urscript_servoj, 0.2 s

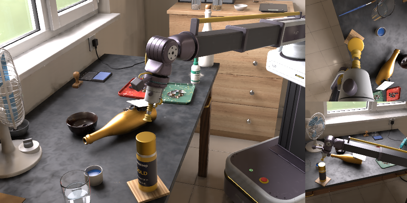R joints -19 99 241 241 0 -79 154, 1007 337 238, 32 11 -94, 69 -71 15, 40. Torso joints 530. Camera 1363 1081 716, -40 -80 -46, -89 46 -3
servoj([-0.3389, 1.7269, 0.241, 0.241, 0.0006, -1.3850, 2.6926])
rq_move(0)
set_torso([0.530])

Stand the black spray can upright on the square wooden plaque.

servoj([-0.3374, 1.7284, 0.222, 0.222, 0.0069, -1.2111, 2.6913])
